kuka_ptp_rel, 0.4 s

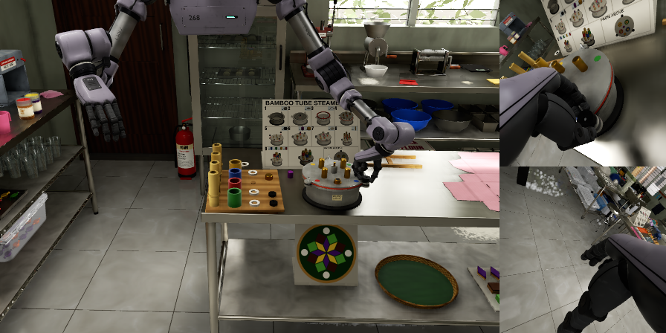R joints 11 30 122 48 -92 -12, 481 -310 413, 0 0 -100, 82 57 0, 96, tips 15 -12 123, 26 105 124, 5 106 125, -16 106 122, -40 102 103. L joints 11 31 57 43 -108 -162, 280 505 118, 0 0 -100, 82 57 0, 25, tips 16 -26 124, 22 -66 125, 5 -65 125, -12 -42 58, -28 -39 52. Torso joints 706. Base. Camera 1582 -103 806, -90 13 -43, 14 99 0

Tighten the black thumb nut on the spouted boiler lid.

L: PTP_REL {A1 -0.30, A2 0.30, A3 0.17, A4 0.62, A5 0.21, A6 0.40}
L: GRIP(9.6)
L: SET_thumb({thumb_x 0.5, thumb_y 2.1, thumb_z 0.0})
L: SET_index({index_x 0.0, index_y -1.4, index_z 0.5})
L: SET_middle({middle_x 0.0, middle_y 1.0, middle_z 0.1})
L: SET_ring({ring_x 0.1, ring_y 0.5, ring_z 1.4})
L: SET_little({little_x 0.1, little_y 0.4, little_z 1.0})
